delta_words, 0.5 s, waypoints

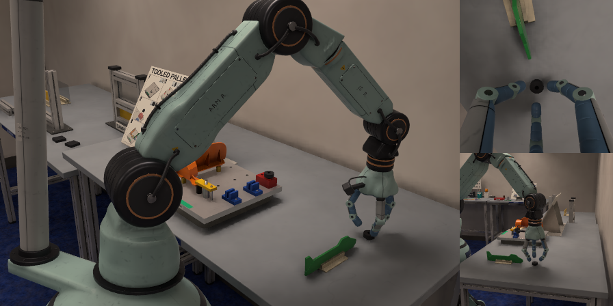R 341 571 948, -1 100 0, 2 0 100, 41, tips 0 -29 147, 25 14 147, -25 14 146. Base. Camera 612, 0 38 92, 100 -1 0

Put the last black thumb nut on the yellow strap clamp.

R left 1 down 25 open 1t500500500i500500500m500500500
